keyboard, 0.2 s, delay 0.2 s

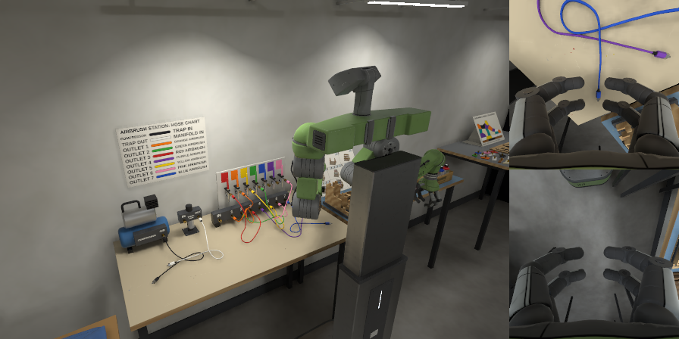R 851 787 1358, 0 100 0, -41 0 91, 25, tips 18 -21 131, 18 21 130, -18 21 131, -18 -21 131. L 314 866 1477, 0 100 0, 6 0 100, 26, tips 18 21 131, 18 -21 131, -18 -21 131, -18 21 131. Base. Camera 982, -1 39 92, 100 3 0

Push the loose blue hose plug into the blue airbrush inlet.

R> d4 f2 w1 x1 L> d3 w1 B -8 -31 0.0
